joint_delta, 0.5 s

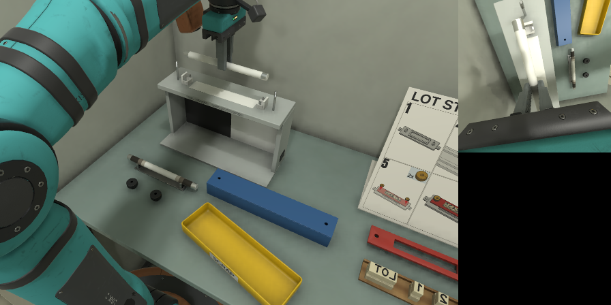R joints 3 -13 101 0 92 -85, 518 -26 271, 0 0 -100, -99 15 0, 15. Camera -112 -262 627, 68 24 -69, 34 -94 2

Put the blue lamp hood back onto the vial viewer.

R500488539500475500495
